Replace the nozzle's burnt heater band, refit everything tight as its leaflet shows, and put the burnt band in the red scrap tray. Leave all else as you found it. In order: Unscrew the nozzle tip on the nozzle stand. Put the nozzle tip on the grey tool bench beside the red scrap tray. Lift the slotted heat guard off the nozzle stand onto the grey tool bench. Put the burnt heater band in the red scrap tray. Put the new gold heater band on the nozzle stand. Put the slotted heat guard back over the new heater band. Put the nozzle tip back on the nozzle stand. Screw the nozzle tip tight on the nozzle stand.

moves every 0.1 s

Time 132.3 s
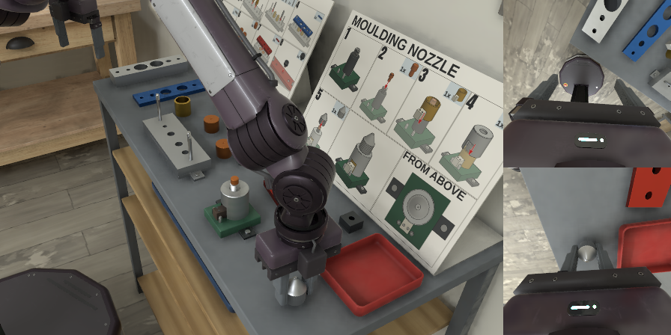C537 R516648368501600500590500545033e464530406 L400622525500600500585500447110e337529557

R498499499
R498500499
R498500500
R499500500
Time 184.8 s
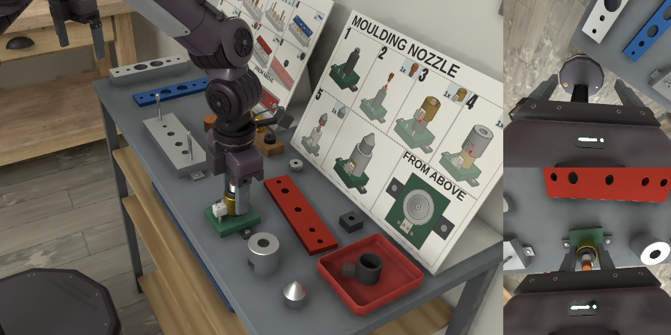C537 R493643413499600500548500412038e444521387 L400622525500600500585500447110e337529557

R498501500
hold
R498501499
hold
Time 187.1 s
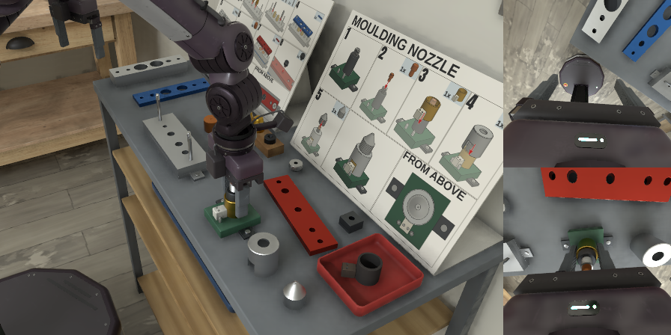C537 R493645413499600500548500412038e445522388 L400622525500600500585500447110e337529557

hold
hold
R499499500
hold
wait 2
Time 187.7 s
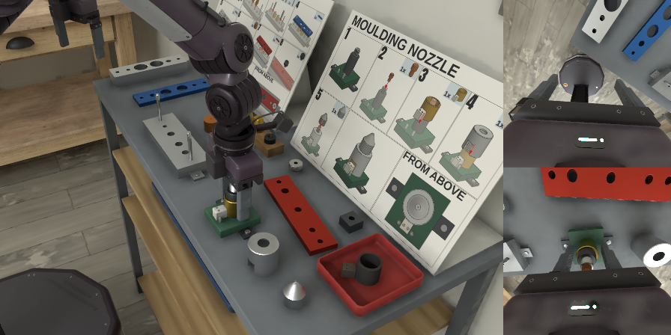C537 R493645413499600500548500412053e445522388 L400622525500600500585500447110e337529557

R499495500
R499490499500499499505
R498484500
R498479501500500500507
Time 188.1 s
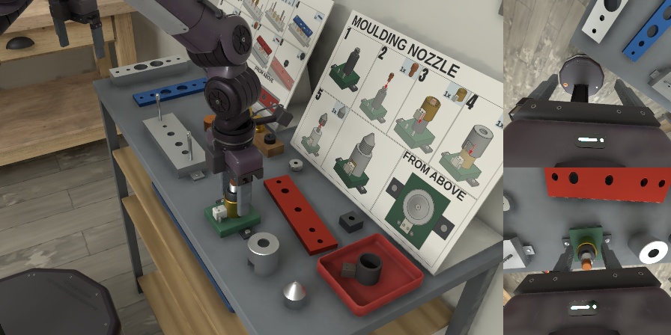C537 R493642413500600500549500413053e443519387 L400622525500600500585500447110e337529557

R499474500
R499472500500500500509
R498474499
R498477499
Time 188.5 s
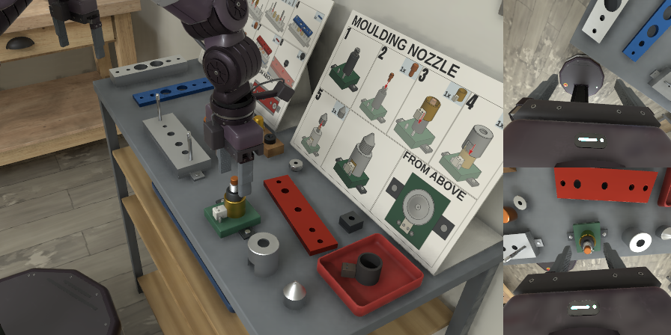C537 R493630413500600500549500413062e437514388 L400622525500600500585500447110e337529557

R499483500
R499490499
R499495500
R499498500500499499505
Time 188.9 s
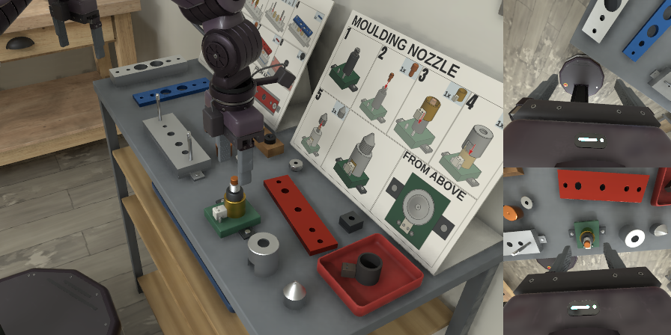C537 R493625413500600500549500413062e434511388 L400622525500600500585500447110e337529557

hold
R498499499500500500500
hold
R499499500500500500505
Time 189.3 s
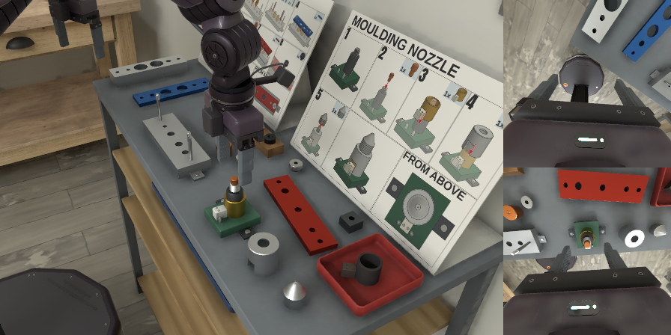C537 R493625413500600500549500413067e434511388 L400622525500600500585500447110e337529557

R499499500500500500497
hold
hold
R500499496
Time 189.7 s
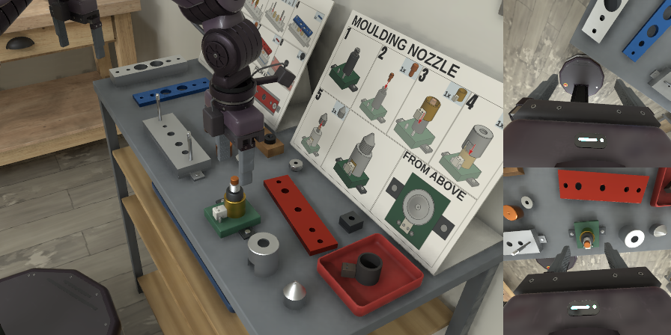C537 R493625413500600500549500413064e434511388 L400622525500600500585500447110e337529557

R502500492
R505500486
R507500480
R509500475500501500500
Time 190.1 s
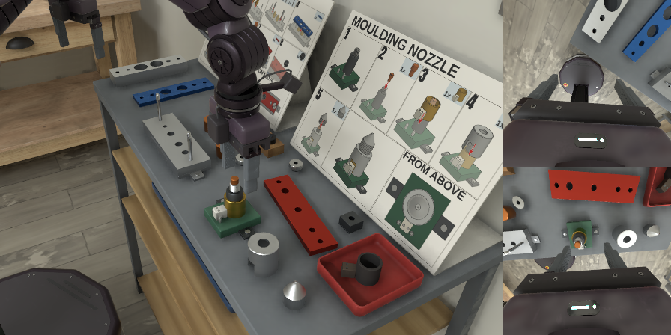C537 R495625407500600500549500413064e434511388 L400622525500600500585500447110e337529557

R510501473
R510502473
R510504473
R510509475
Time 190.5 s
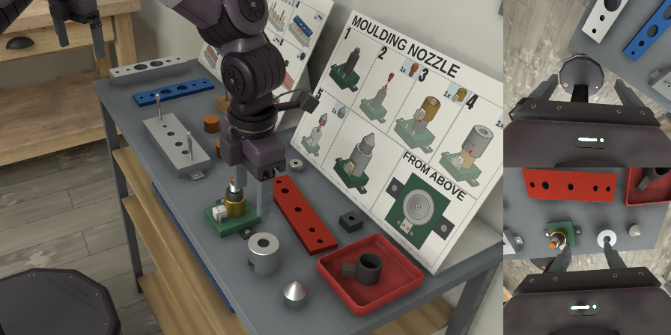C537 R501627395500600500548500413064e436513388 L400622525500600500585500447110e337529557

R509514477
R507517479
R505519483
R503522490
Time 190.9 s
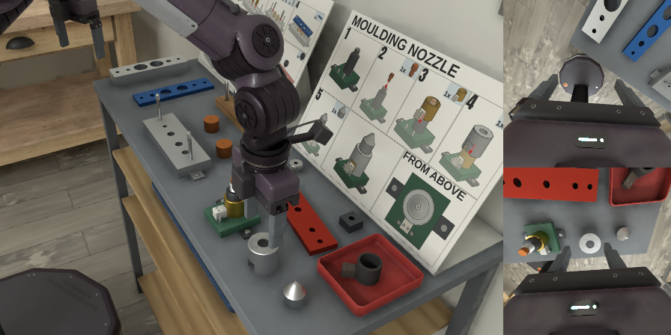C537 R505634386500600500548500413064e442518388 L400622525500600500585500447110e337529557

R501525496
R499524499
R498521500
R499515500
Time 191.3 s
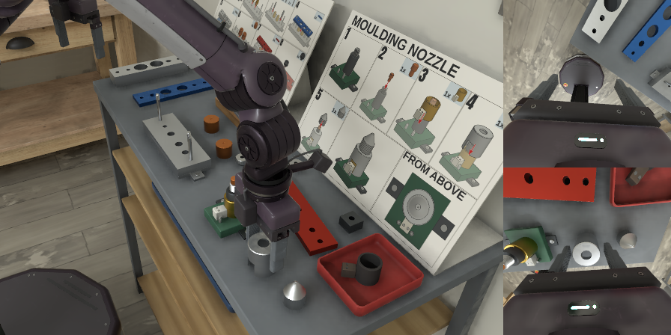C537 R505644385500600500548500413064e446524387 L400622525500600500585500447110e337529557

R498509500
R498504500
hold
hold
R499499500500500500494
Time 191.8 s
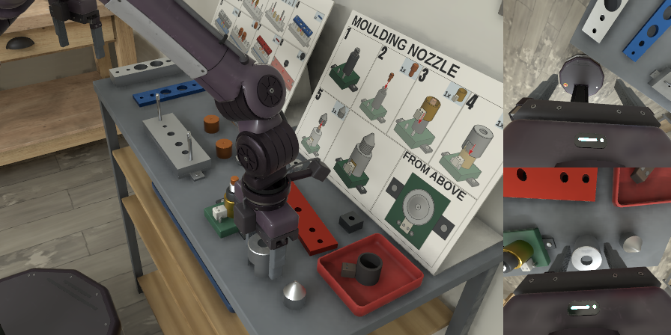C537 R505648385500600500548500412064e447526387 L400622525500600500585500447110e337529557

hold
hold
hold
hold
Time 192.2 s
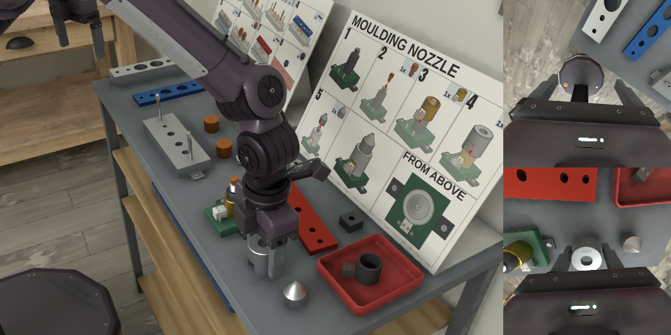C537 R505648385500600500548500412058e447526387 L400622525500600500585500447110e337529557

R498499499500500500494
hold
R499498500500500500494
hold
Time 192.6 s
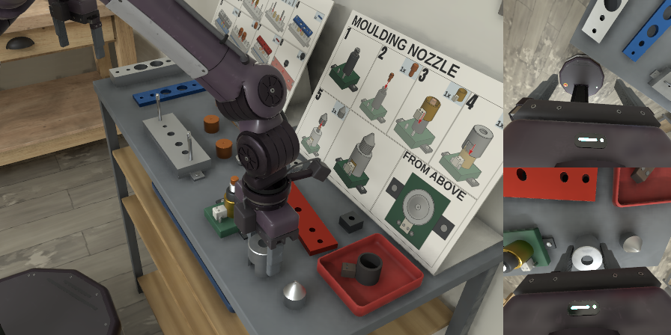C537 R505648385500600500548500413049e447526387 L400622525500600500585500447110e337529557

R499499500500500499494
hold
R498499499500500500500
hold
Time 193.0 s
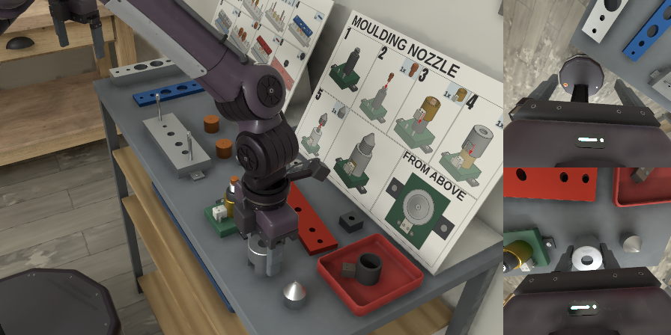C537 R505648385500600500548500412049e447526387 L400622525500600500585500447110e337529557

R499499500
hold
hold
hold
R499495500
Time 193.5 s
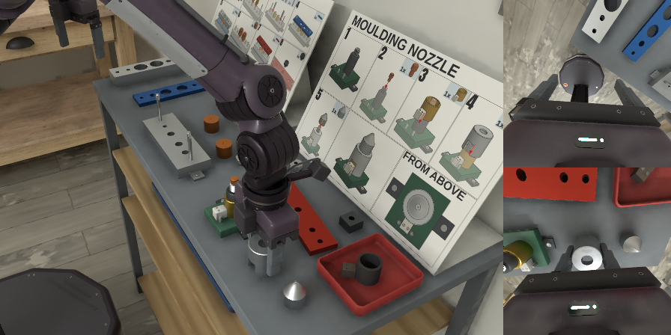C537 R505648385500600500548500412049e447526387 L400622525500600500585500447110e337529557

R498491500
R498485500
R499479499e493493499
R499475499
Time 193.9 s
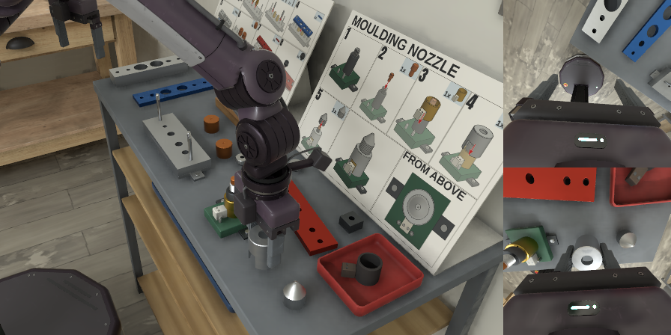C537 R505642385500600499548499412049e445523387 L400622525500600500585500447110e337529557

R498473501
R498472500
R498472502
R495475507
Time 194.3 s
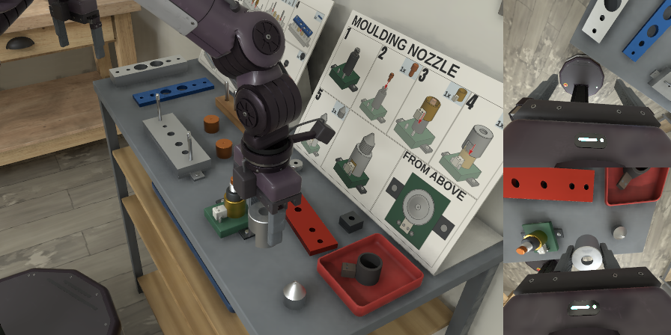C537 R505630385500600500548500412049e440516388 L400622525500600500585500447110e337529557

R493479513
R491482518
R489484521
R489487521
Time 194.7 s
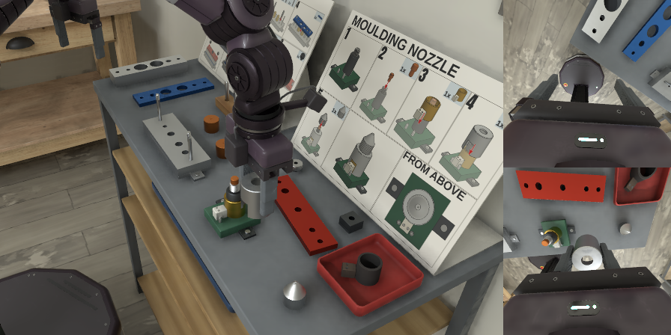C537 R501622393500600500548500413049e435511389 L400622525500600500585500447110e337529557

R490490522
R489494524
R488497525
R487499525
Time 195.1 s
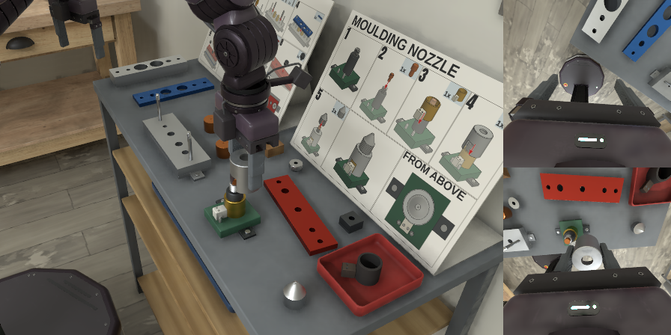C537 R498620402500600500548500412049e432509389 L400622525500600500585500447110e337529557

R487500523
R490503518
R494506513
R496507506
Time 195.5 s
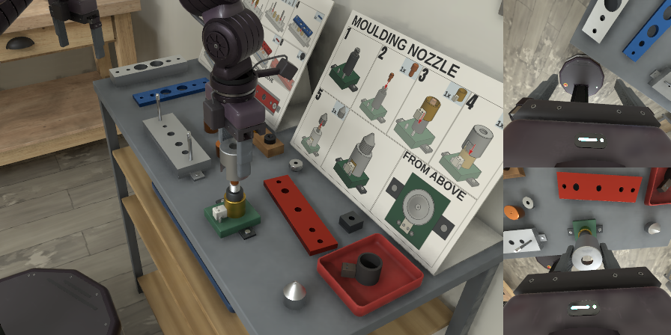C537 R493621412500600500548500412049e433509389 L400622525500600500585500447110e337529557

R497506502
R498503500
hold
hold
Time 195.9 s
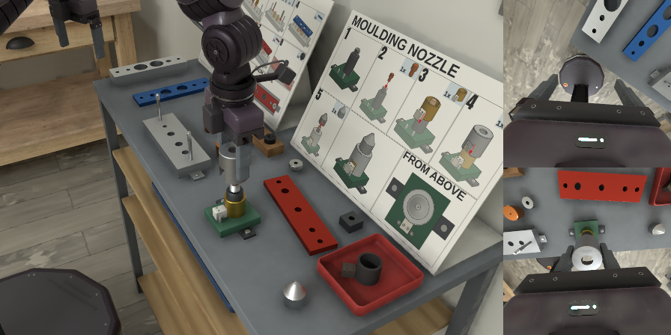C537 R493623413500600500548500412049e433510389 L400622525500600500585500447110e337529557

R499502500500499500500
R499505501
R499508500
R499509499
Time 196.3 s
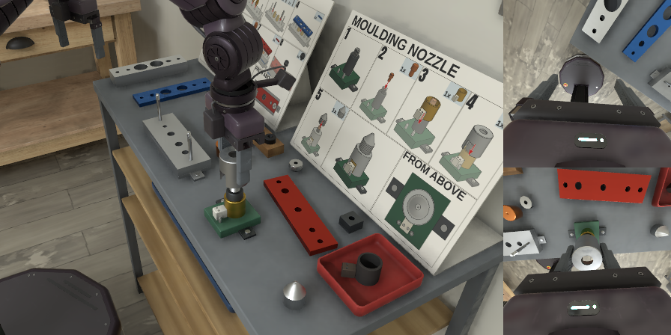C537 R493627413500600500549500413049e435511389 L400622525500600500585500447110e337529557

R499510499
R498511500
R498510500
R499509500
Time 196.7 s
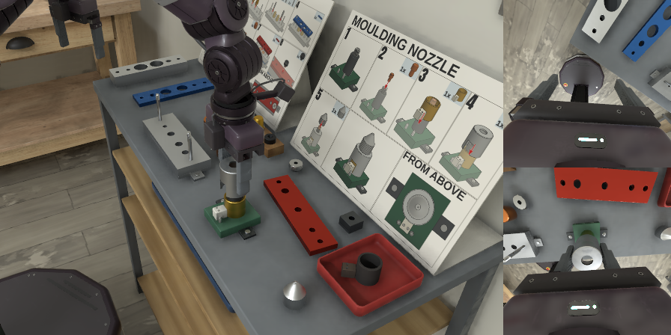C537 R493631413500600500549500413049e438514389 L400622525500600500585500447110e337529557

R499507500
R499504499
R499501499
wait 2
R499500500
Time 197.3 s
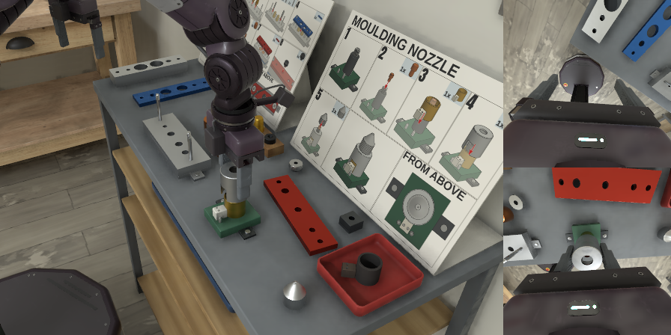C537 R493634413500600500549500413049e439515389 L400622525500600500585500447110e337529557

R499501500
R498502499
R498502499
R498502500
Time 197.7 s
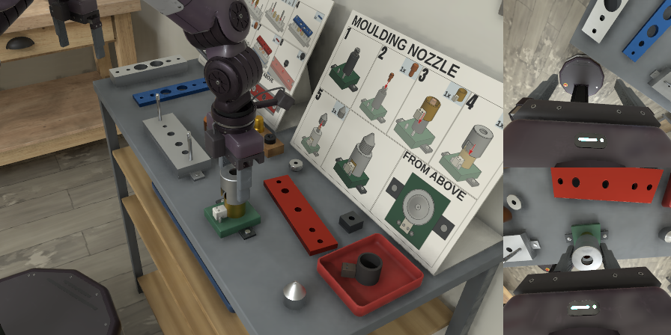C537 R493635413500600500549500413049e440515389 L400622525500600500585500447110e337529557

R498502500
R498502500
R499502500
R499502499
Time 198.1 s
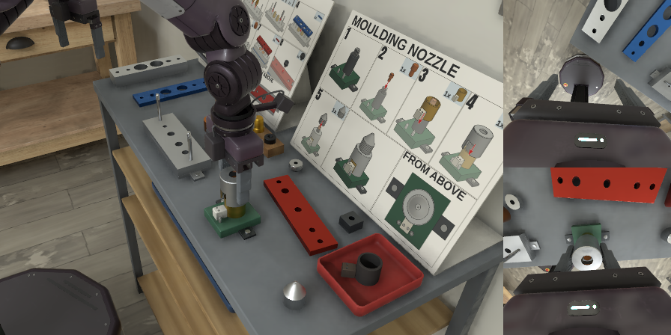C537 R493636413500600500549500413049e441516389 L400622525500600500585500447110e337529557

R499502499
R499502500
R498502500
R498502500
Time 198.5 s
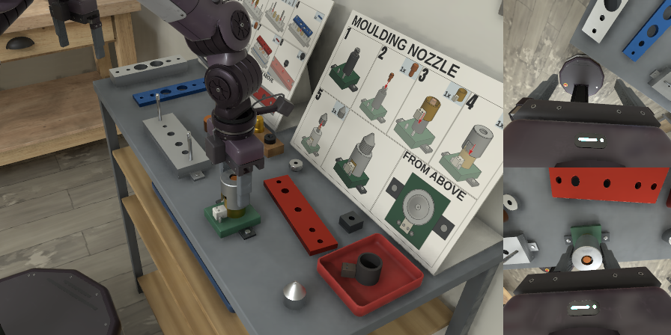C537 R493638413500600500549500413049e441517389 L400622525500600500585500447110e337529557

R499502500
R499503500
R498503500
R498502500
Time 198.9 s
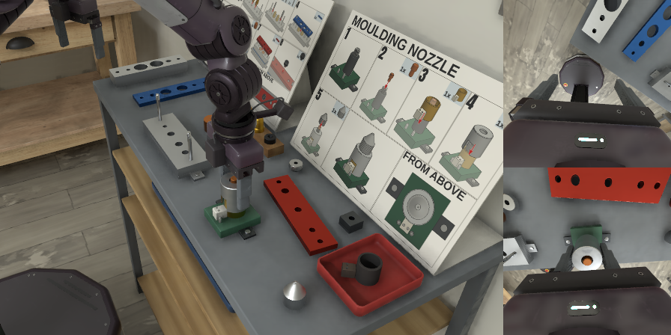C537 R493640413500600500549500413049e442518389 L400622525500600500585500447110e337529557

R499501499
R499502499
R499502500
R499502500
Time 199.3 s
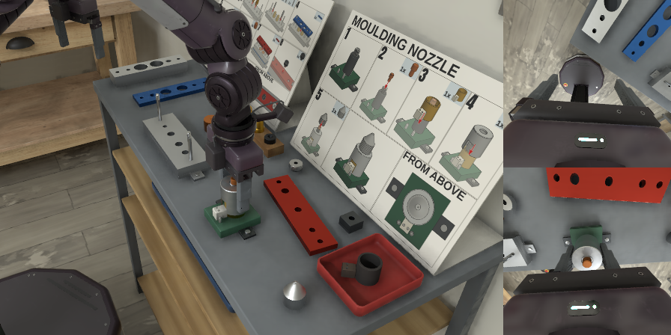C537 R493641413500600500549500413049e443518389 L400622525500600500585500447110e337529557

R499502500
R498502500
R498501499
R499501499
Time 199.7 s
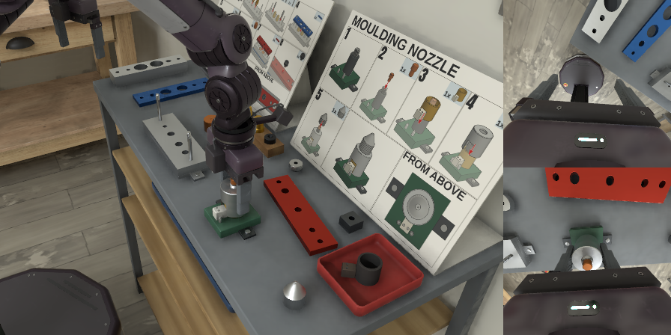C537 R493642413500600500549500413049e444519389 L400622525500600500585500447110e337529557

R499501500
R499501500
hold
R499500500
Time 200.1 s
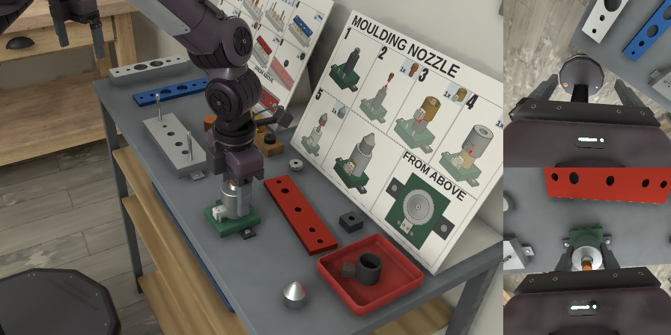C537 R493643413500600500549500413049e444520389 L400622525500600500585500447110e337529557

R498501500
R498501500
R498501500
R499501500
hold
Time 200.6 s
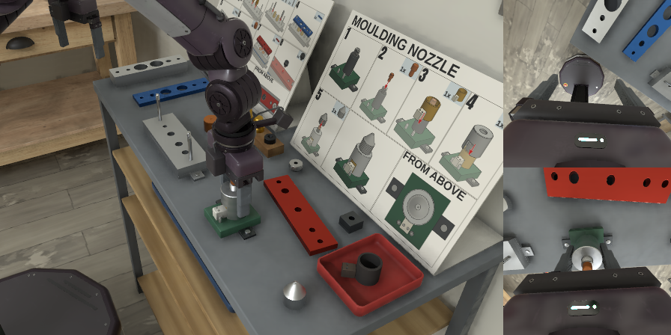C537 R493644413500600500549500413049e445520389 L400622525500600500585500447110e337529557

R499502500
R499503500
R499499500
hold
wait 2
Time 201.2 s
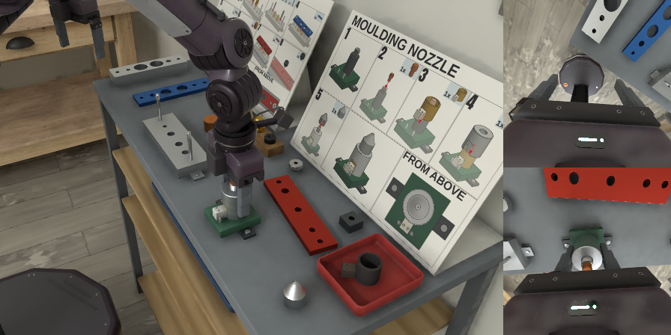C537 R493644413500600500549500413049e445520389 L400622525500600500585500447110e337529556

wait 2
R498499499500500500515
R498499499500500500514
hold
R499499500
hold
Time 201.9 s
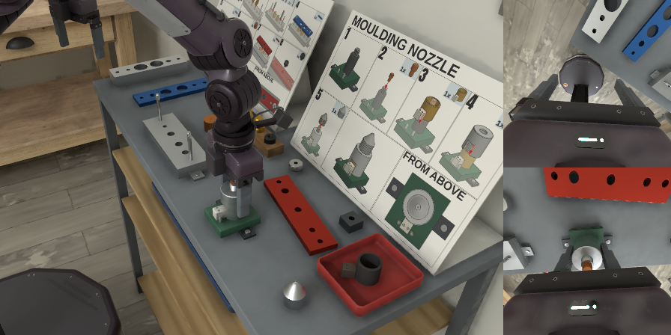C537 R493644413500600500549500413057e445520389 L400622525500600500585500447110e337529557

hold
hold
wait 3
R499495500
R499488500
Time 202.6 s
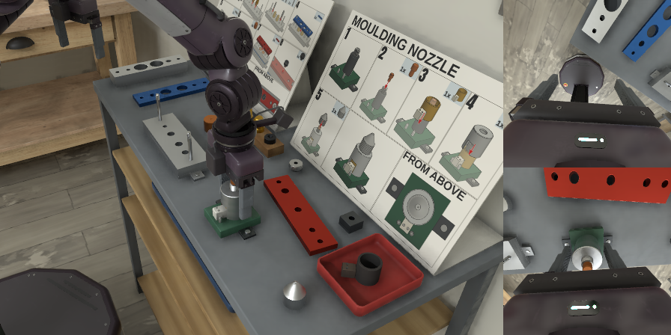C537 R493643413500600500549500413063e444520389 L400622525500600500585500447110e337529557

R498480499
R498473499
R499468500
R500466499501499500500
